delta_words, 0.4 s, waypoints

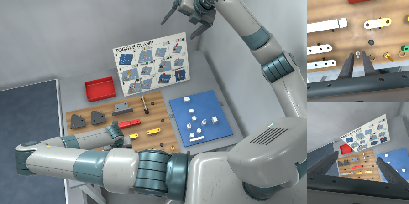R 93 735 777, -39 87 29, 88 45 -14, 128. L -180 1259 426, 0 100 0, 97 0 25, 26. Camera 1292, -1 86 51, 100 1 0

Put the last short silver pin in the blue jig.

R right 0 L up 4 away 1 close 26
